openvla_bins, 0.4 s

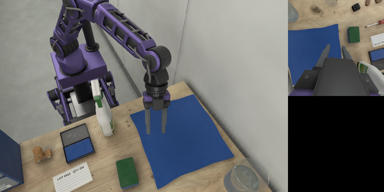R 40 113 669, 2 90 44, -99 7 -10, 40. Camera 751, 0 -60 -80

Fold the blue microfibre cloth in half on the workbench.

142 198 111 95 146 141 127
